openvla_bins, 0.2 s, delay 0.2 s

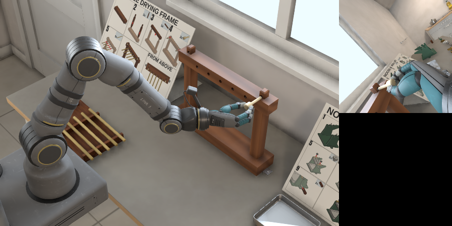R 216 -15 1508, 77 -41 48, 64 51 -58, 10, tips 12 26 104, 17 51 105, 3 46 105. Base. Camera 1280, -2 -74 -67

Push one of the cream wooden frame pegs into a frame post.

130 127 129 128 128 128 0 128 128 128 128 128 128 128 128 128 128 128 128
